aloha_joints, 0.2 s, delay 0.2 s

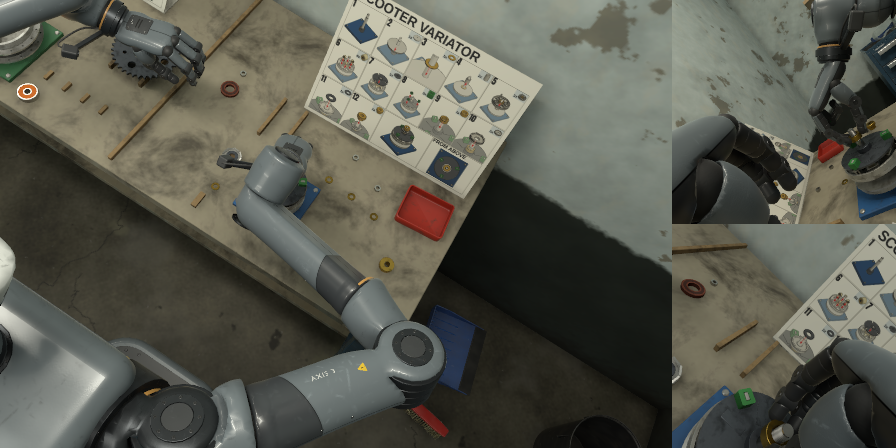R joints 70 58 -83 118 40 -62 79, 575 -57 121, 0 0 -100, 98 19 0, 17, tips 17 29 123, 25 63 125, 6 60 125, -13 42 57. L joints 38 69 -33 93 137 -53 -68, 599 190 186, 16 -51 -84, -25 81 -54, 31, tips 17 -23 123, 26 -70 124, 6 -71 125, -15 -71 121. Torso joints 666. Base. Camera 103 -277 1106, 41 7 -91, 52 -84 17
[0.661, 1.204, -0.581, 1.620, 2.390, -0.927, -1.182, 0.32, 0.017, -0.023, 0.123, 0.026, -0.070, 0.124, 0.006, -0.071, 0.125, -0.015, -0.071, 0.121, 1.216, 1.006, -1.451, 2.052, 0.692, -1.091, 1.374, 0.17, 0.017, 0.029, 0.123, 0.025, 0.063, 0.125, 0.006, 0.060, 0.125, -0.013, 0.042, 0.057, 0.666, 0.000, 0.000, 0.000]

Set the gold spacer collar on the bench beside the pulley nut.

[0.661, 1.204, -0.581, 1.622, 2.390, -0.927, -1.181, 0.32, 0.017, -0.023, 0.124, 0.026, -0.070, 0.124, 0.006, -0.070, 0.125, -0.015, -0.071, 0.121, 1.234, 1.015, -1.435, 2.064, 0.727, -1.112, 1.365, 0.02, 0.018, 0.036, 0.122, 0.025, 0.060, 0.124, 0.006, 0.056, 0.123, -0.013, 0.043, 0.057, 0.666, 0.000, 0.000, 0.000]
